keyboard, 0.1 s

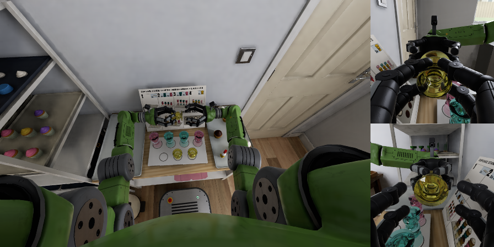R 15 548 415, -100 -1 -7, -7 0 100, 66, tips 18 -41 146, 18 41 146, -18 40 146, -18 -41 146. L -66 545 411, 100 0 9, 9 0 -100, 5, tips 19 14 145, 18 -7 146, -18 -16 145, -18 24 146. Base. Camera 786, 0 84 55, 100 0 0

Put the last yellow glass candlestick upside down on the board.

R> a6 f1 s2 e1 j1 L> x5
